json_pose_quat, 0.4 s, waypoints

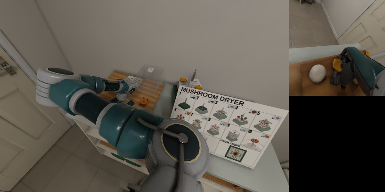R 398 -389 29, -1 0 -100, 72 70 0, 24, tips 16 20 106, 16 75 107, 6 43 74, -10 40 66, -21 39 60. Base. Head -68 45. Camera 84 -80 612, 26 -65 -71, -93 -37 0
{"arm": {"position": [0.398, -0.389, 0.029], "rotation": [0.005, -0.389, -0.921, 0.000], "gripper": 0.024, "thumb": [0.016, 0.020, 0.106], "index": [0.016, 0.075, 0.107], "middle": [0.006, 0.043, 0.074], "ring": [-0.010, 0.040, 0.066], "little": [-0.021, 0.039, 0.060]}, "base": [0.000, 0.000, 0.000], "head": [-1.186, 0.785]}

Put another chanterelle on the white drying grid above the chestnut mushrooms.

{"arm": {"position": [0.399, -0.388, 0.027], "rotation": [0.004, -0.388, -0.922, 0.002], "gripper": 0.021, "thumb": [0.016, 0.022, 0.106], "index": [0.017, 0.071, 0.106], "ring": [-0.010, 0.040, 0.065], "little": [-0.021, 0.039, 0.059]}}
